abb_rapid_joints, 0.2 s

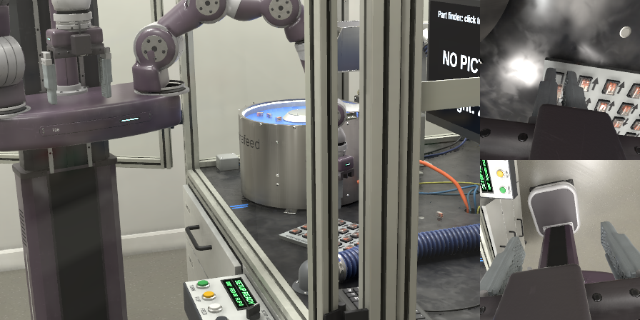R joints -19 -3 11 116 0 55 19, 337 -93 402, 0 0 -100, 0 -100 0, 94. L joints 56 52 31 80 0 18 48, 285 520 50, -1 -1 -100, 97 22 -1, 12. Torso joints 778. Base. Camera 1789 -535 673, -85 46 -27, 48 88 -4
T_ROB_R: MoveAbsJ [-18.8,-2.9,11.3,116.3,0.1,55.3,18.8], vmax, fine, tool0;
T_ROB_R: g_MoveTo 94.0;
T_ROB_L: MoveAbsJ [55.7,51.9,31.3,79.6,-0.4,17.5,47.6], vmax, fine, tool0;
T_ROB_L: g_MoveTo 11.9;
Set_torso [777.6];
Set_base [0.0,0.0,0.0];

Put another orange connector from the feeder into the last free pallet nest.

T_ROB_L: MoveAbsJ [55.8,53.3,31.5,78.8,-0.5,16.6,47.6], vmax, fine, tool0;
T_ROB_L: g_MoveTo 8.8;
